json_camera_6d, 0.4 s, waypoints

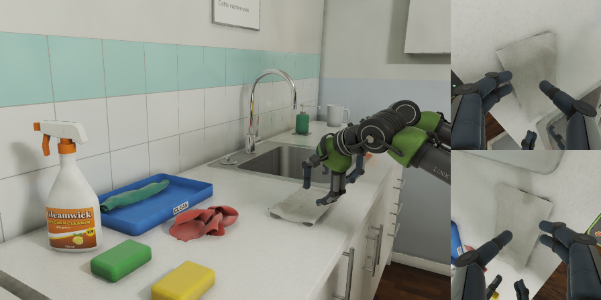R 312 69 1013, -40 87 29, 90 44 -8, 39, tips 0 -29 145, 12 28 147, -12 28 146. L 221 102 879, -24 81 54, -52 -58 63, 40, tips 0 29 146, 12 -28 146, -12 -28 147. Base. Camera 381, 1 -97 -24
{"right": {"position": [0.312, 0.069, 1.013], "rotation": [0.193, -0.231, 0.954, 0.896, 0.438, -0.075], "gripper": 0.039, "thumb": [0.000, -0.029, 0.145], "index": [0.012, 0.028, 0.147], "middle": [-0.012, 0.028, 0.146]}, "left": {"position": [0.221, 0.102, 0.879], "rotation": [-0.818, 0.133, -0.560, -0.523, -0.576, 0.628], "gripper": 0.040, "thumb": [0.000, 0.029, 0.146], "index": [0.012, -0.028, 0.146], "middle": [-0.012, -0.028, 0.147]}, "base": [0.000, 0.000, 0.000]}

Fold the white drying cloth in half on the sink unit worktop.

{"right": {"position": [0.269, 0.104, 1.040], "rotation": [0.028, 0.066, 0.997, 0.908, 0.416, -0.053], "gripper": 0.040, "thumb": [0.000, -0.029, 0.145], "index": [0.012, 0.028, 0.146], "middle": [-0.012, 0.027, 0.146]}, "left": {"position": [0.116, 0.129, 0.935], "rotation": [-0.976, 0.050, -0.212, -0.196, -0.621, 0.759], "gripper": 0.040, "thumb": [0.000, 0.029, 0.146], "index": [0.012, -0.028, 0.146], "middle": [-0.012, -0.028, 0.147]}, "base": [0.000, 0.000, 0.000]}
